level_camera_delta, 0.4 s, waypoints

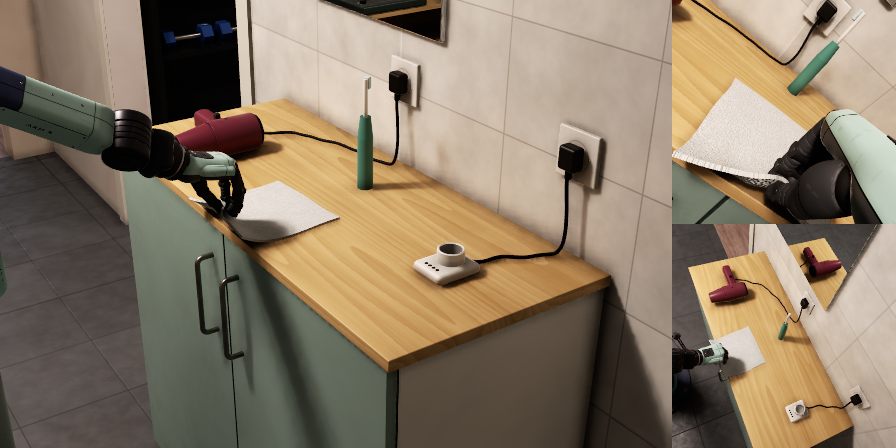R -196 692 1467, 23 96 17, 78 -29 56, 0, tips 16 39 125, 21 52 126, 4 49 127, -12 47 122, -27 49 109. Camera 731, 0 44 90, 100 1 0

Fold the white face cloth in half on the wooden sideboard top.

R503489501490500514500t504543476i497476488m501486492r500500500l500501500
